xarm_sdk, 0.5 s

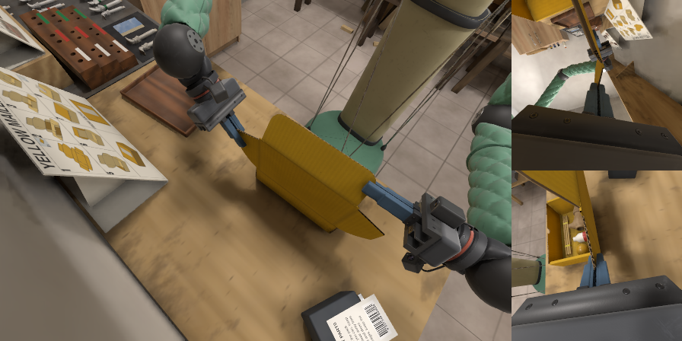R 812 6 163, -17 62 -76, 98 17 -8, 2. L 751 263 261, 17 -99 0, 85 14 51, 2. Base. Camera 1007 244 612, -33 -32 -89, -76 65 5
right.set_servo_cartesian([811.8, 5.9, 163.4, -173.6, -39.9, 95.8])
right.set_gripper_position(16)
left.set_servo_cartesian([751.1, 263.0, 261.2, 90.1, 59.6, 9.8])
left.set_gripper_position(14)
base.move(0.0, 0.0, 0.0)

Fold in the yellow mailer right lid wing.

right.set_servo_cartesian([812.3, 5.7, 163.7, -173.5, -39.9, 95.6])
right.set_gripper_position(0)
left.set_servo_cartesian([740.3, 261.1, 248.8, 90.0, 37.1, 9.7])
left.set_gripper_position(0)
base.move(-0.1, -0.1, 0.0)
